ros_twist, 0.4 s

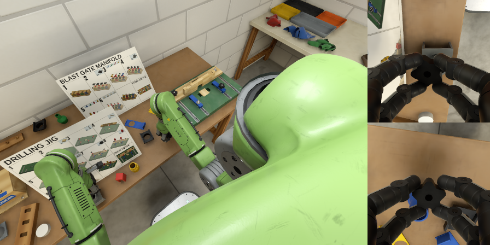R 407 -198 103, 1 0 -100, -16 99 0, 18, tips 19 -16 146, 18 17 146, -18 11 145, -18 -11 144. L 401 196 115, 0 12 -99, -100 1 0, 11, tips 18 13 145, 18 -14 146, -18 -10 145, -18 12 146. Base. Camera 85 -41 818, 40 -31 -86, -61 -79 0

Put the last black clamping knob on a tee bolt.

right_twist: {linear: {x: -0.004, y: 0.011, z: 0.037}, angular: {x: 0.00, y: 0.00, z: 1.50}}
right_gripper: {position: 0.003}
right_thumb: {thumb_x: 0.000, thumb_y: 0.003, thumb_z: -0.001}
right_index: {index_x: 0.000, index_y: -0.002, index_z: 0.000}
right_middle: {middle_x: 0.000, middle_y: -0.002, middle_z: 0.000}
right_ring: {ring_x: 0.000, ring_y: 0.002, ring_z: -0.001}
left_twist: {linear: {x: 0.000, y: 0.000, z: 0.000}, angular: {x: 0.00, y: 0.00, z: 0.00}}
left_gripper: {position: 0.000}
left_thumb: {thumb_x: 0.000, thumb_y: 0.000, thumb_z: 0.000}
left_index: {index_x: 0.000, index_y: 0.000, index_z: -0.003}
left_middle: {middle_x: 0.000, middle_y: 0.000, middle_z: 0.000}
left_ring: {ring_x: 0.000, ring_y: 0.000, ring_z: 0.000}
cmd_vel: {linear: {x: 0.000, y: 0.000}, angular: {z: 0.000}}
